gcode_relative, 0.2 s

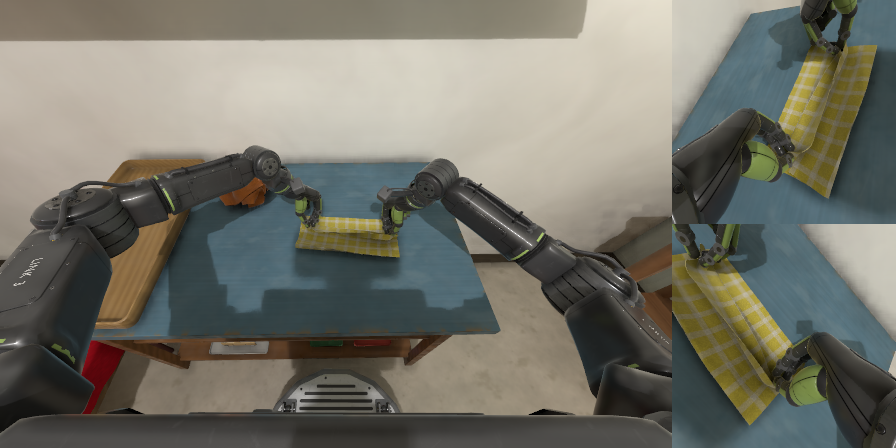R 504 -151 786, -31 0 -95, 91 31 -29, 0, tips 16 41 123, 24 53 125, 7 52 124, -11 43 56, -22 42 51. L 533 76 788, -31 0 -95, -66 72 22, 0, tips 16 -42 123, 24 -55 125, 6 -55 124, -10 -43 56, -22 -42 51. Base. Head 0 51. Camera 99 0 1331, 62 0 -78, 0 -100 0

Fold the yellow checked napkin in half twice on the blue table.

T1 G91 G1 X3.8 Y0.2 Z-0.6
T2 G91 G1 X4.4 Y-0.4 Z0.4 A-0.9 B0.1 C-2.7 S0.5
